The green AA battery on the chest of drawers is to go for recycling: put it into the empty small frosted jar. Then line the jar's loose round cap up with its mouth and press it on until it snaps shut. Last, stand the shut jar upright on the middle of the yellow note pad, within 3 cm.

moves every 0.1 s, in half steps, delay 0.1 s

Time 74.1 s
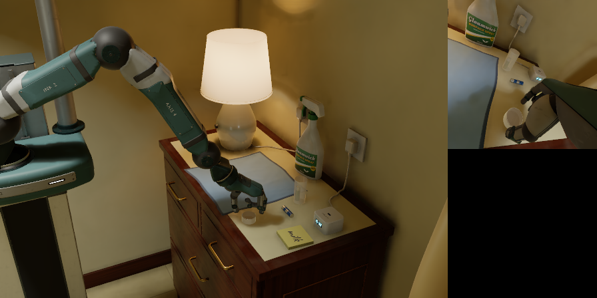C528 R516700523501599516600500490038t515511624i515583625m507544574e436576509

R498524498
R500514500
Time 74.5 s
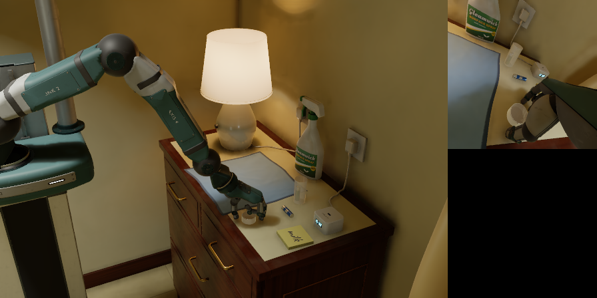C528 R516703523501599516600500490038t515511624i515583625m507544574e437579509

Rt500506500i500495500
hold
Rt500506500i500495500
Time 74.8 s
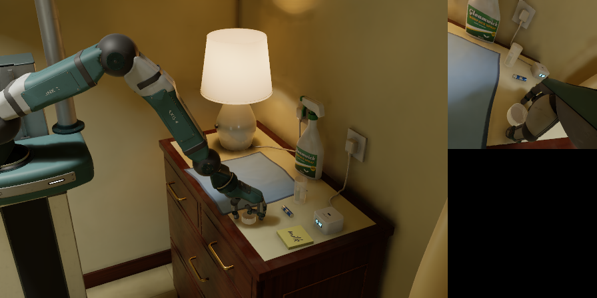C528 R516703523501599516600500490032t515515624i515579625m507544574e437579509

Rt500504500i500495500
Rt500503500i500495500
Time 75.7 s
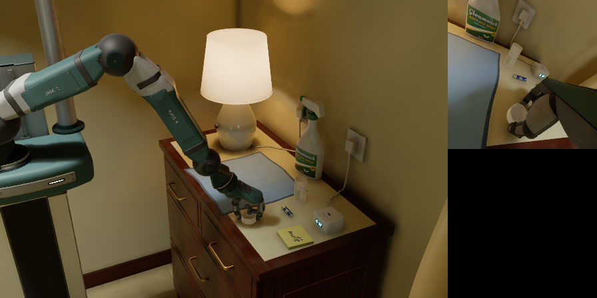C528 R516703523501599516600500490022t515520625i515572625m507544573e437578509

Rt501520495i502480495m500500497
Rm500500497
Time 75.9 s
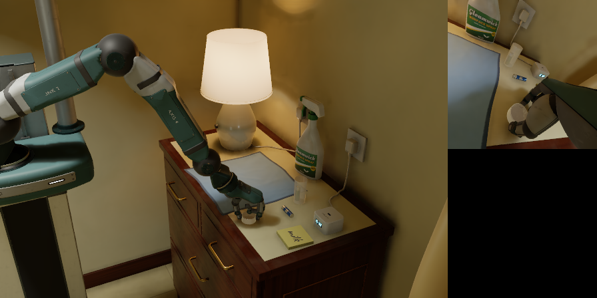C528 R516703523501599516600500490021t515521624i515571625m507544570e437578509

Rm500500497
Rm500500497
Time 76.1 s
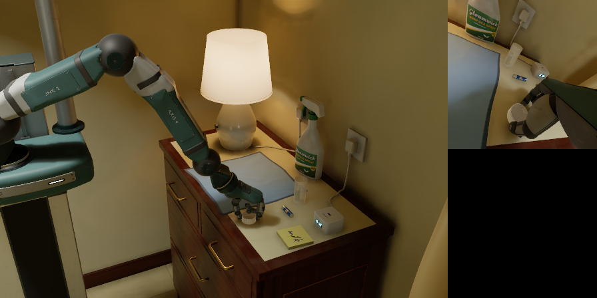C528 R516703523501599516600500490021t515521624i515571625m507544568e437579509

hold
R500496500m500500497
R504478503
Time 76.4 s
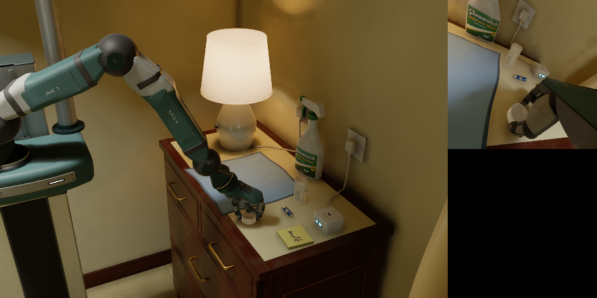C528 R516703523501599516600500490021t515521624i515571625m507544567e437578509

R511458506501498496500m500500497
R528446517501498492500
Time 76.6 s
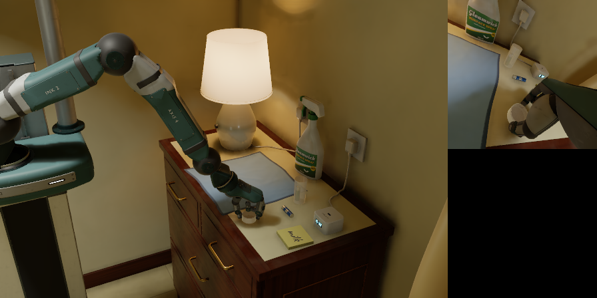C528 R517700523502599516600500490021t515521624i515571625m507544565e436576509

R544440529502496488500
R560440540502494486500m500501499
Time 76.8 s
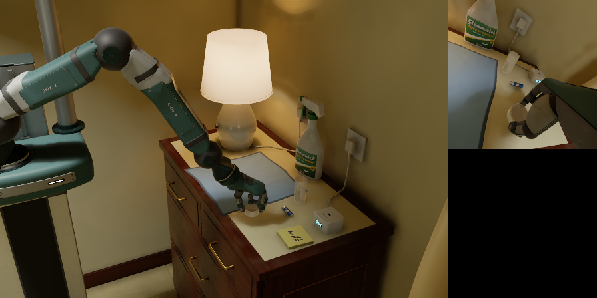C528 R521694526505599516600496491021t515521624i515571625m507544563e435574510

R571440546503494484500
R575450547503494484500
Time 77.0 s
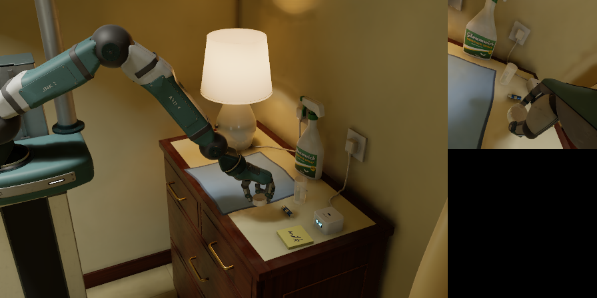C528 R528687530510598517599491494021t515522624i515571625m507544563e435574511

R573462546503494484500
R568472544503494484500
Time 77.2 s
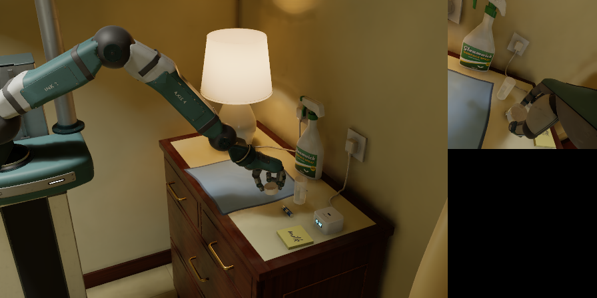C528 R536682535515597518599485496022t515522624i515571625m507545563e436577513

R563480539503496484500
R553488533502496486500
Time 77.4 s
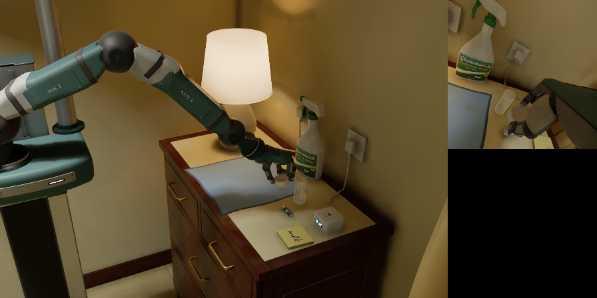C528 R544679540520596519598480497022t515522624i515571625m507545563e438581515

R546494530502496488500
R537498524502498490500
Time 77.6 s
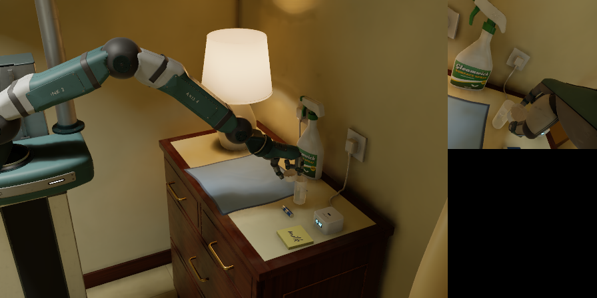C528 R550678543524595520597476499022t515522624i515571625m507545563e439585516

R526500516
R513500508501500496500
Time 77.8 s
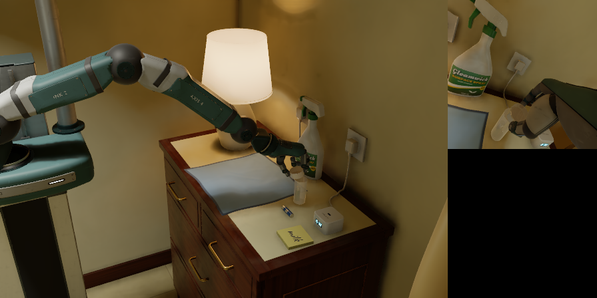C528 R553678546526594521596473499022t515522624i515571625m507545563e440588517

R504500503
R500500500500500498500
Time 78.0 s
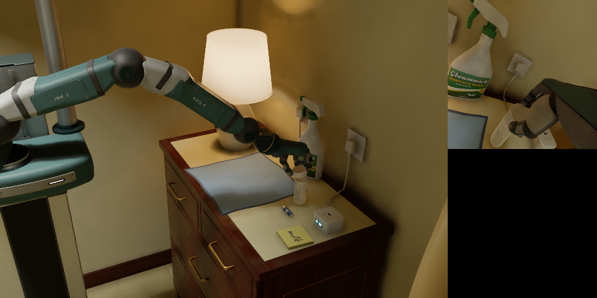C528 R555678547527594521596472500022t515522624i515571625m507545563e440589517

hold
hold
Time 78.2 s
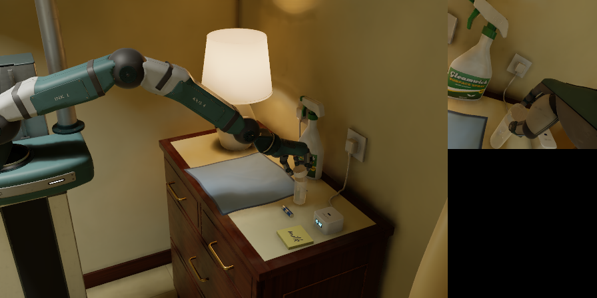C528 R555678547528594521596472500022t515522624i515571625m507545563e440589517

R500506500
R500512500
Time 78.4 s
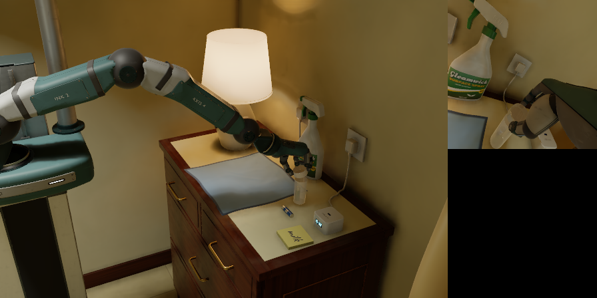C528 R555678547528594521596472500022t515522624i515571625m507545563e441590517

R500516500
R500514500
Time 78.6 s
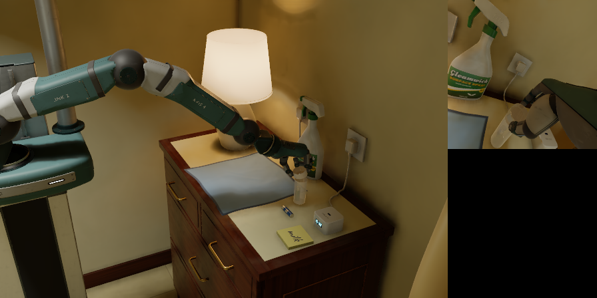C528 R555681547528594521596472500022t515522624i515571625m507545563e441591517

R498510500
R500508500
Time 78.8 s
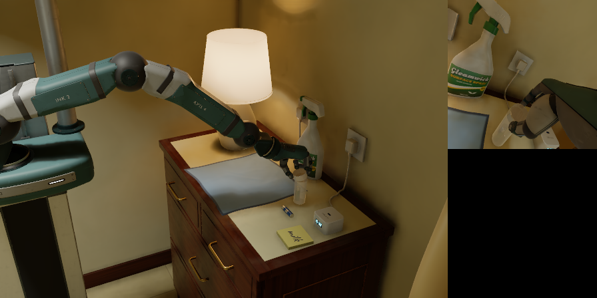C528 R555682547528594521596472500022t515522624i515571625m507545563e441592517

hold
R504502501
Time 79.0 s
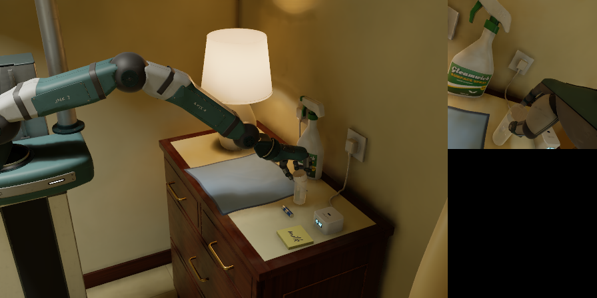C528 R555682547528594521596472500022t515522624i515571625m507545563e441592517

R508500501499500508500
R510500502497500516500
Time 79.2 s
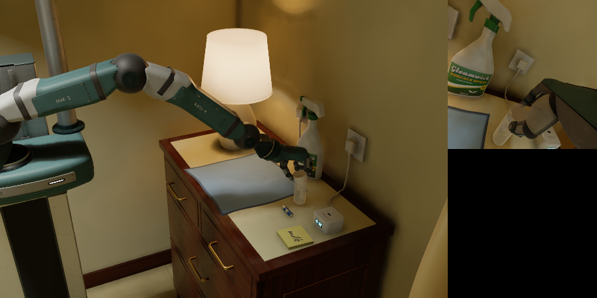C528 R555683547527594521596473500022t515522624i515571625m507545563e442593517

R508500501496500522500
R508502501496500524500
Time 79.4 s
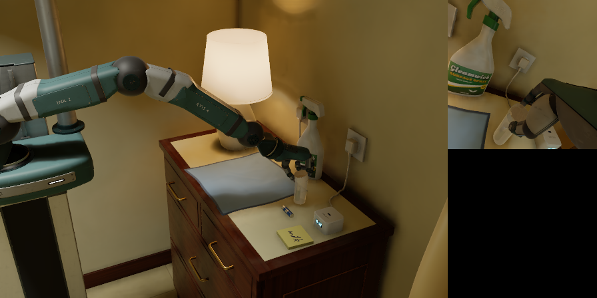C528 R556683547520596520598479500022t515522624i515571625m507545563e442596517

R508502501496500526500
R506504501496500524500
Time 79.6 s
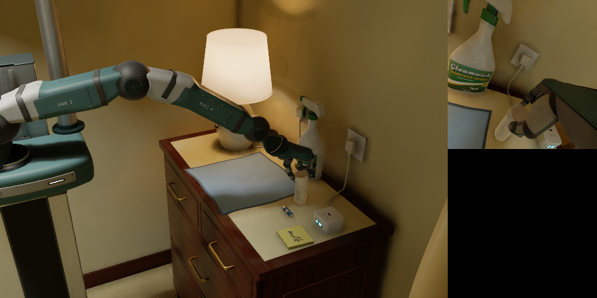C528 R557683547511598518599489500022t515522624i515571625m507545563e443601518

R502508500497500518500
R500508500498500510500t500519495i503479494
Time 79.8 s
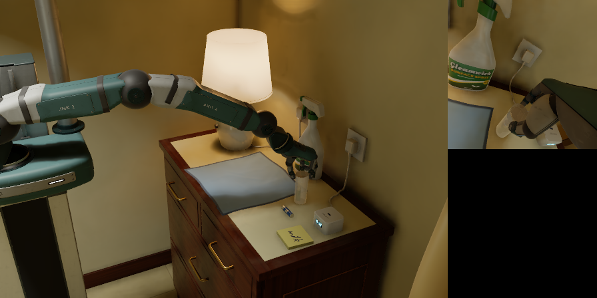C528 R557684547503599517600497500022t515522624i515571625m507545563e444607518

R500508500
R500508500
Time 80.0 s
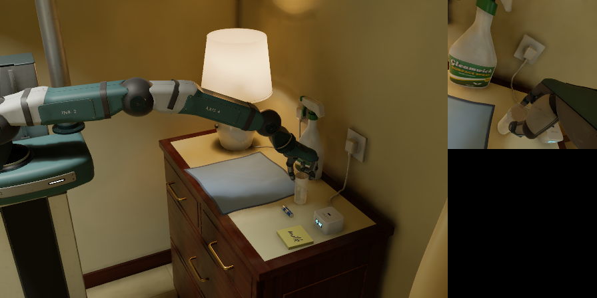C528 R557685547500599516600500500022t514521624i514571625m507545563e445609518

R500506500500500500500
hold
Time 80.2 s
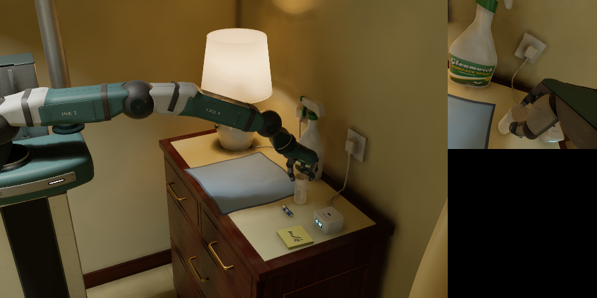C528 R557686547500599516600500500022t513521624i514571625m507545563e445610518

hold
hold
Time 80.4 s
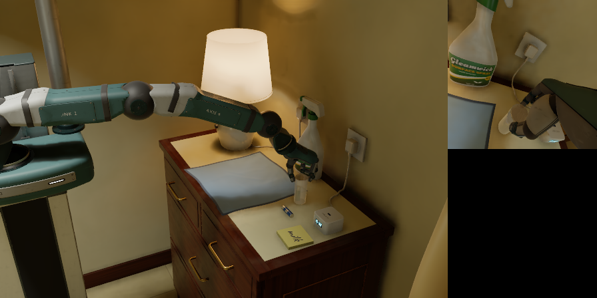C528 R557686547500599516600500500022t513521624i514571625m507545563e445610518

R500502500
R500506500
R498508500
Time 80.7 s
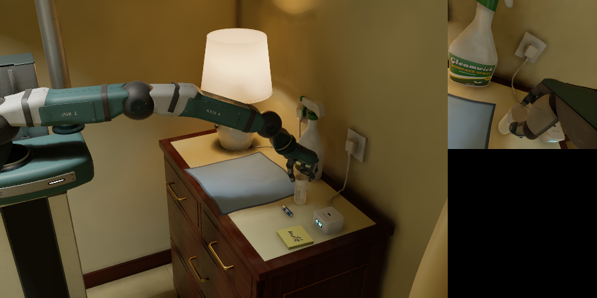C528 R557686547500599516600500500022t513521624i514571625m507545563e445611518

R498512500
R500516500
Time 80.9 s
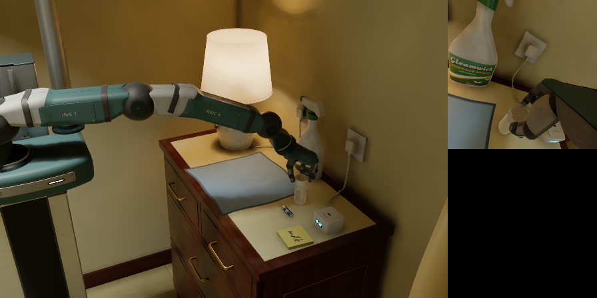C528 R557686547500599516600500500022t513521624i514571625m507545563e445611518

R498520500
R498522500
